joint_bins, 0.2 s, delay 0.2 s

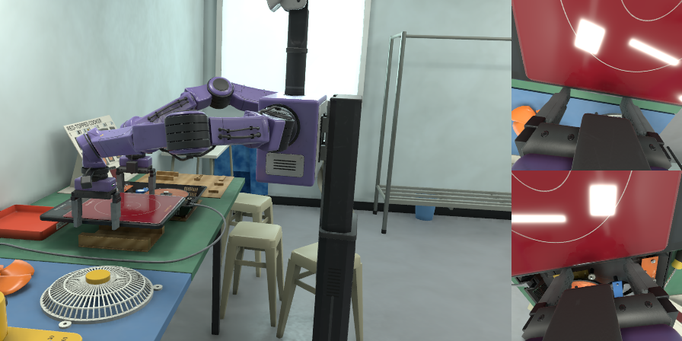R joints 107 -12 49 57 -27 -79 -20, 550 72 84, 1 -2 -100, 99 11 0, 94. L joints 102 66 67 96 -60 -94 -27, 513 378 84, 0 2 -100, -99 -12 0, 94. Torso joints 735. Base. Camera -142 1447 510, 20 -95 -22, -98 -22 4

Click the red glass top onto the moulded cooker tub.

135 150 123 149 121 135 120 254 125 111 131 130 128 130 146 254 128 128 128 128
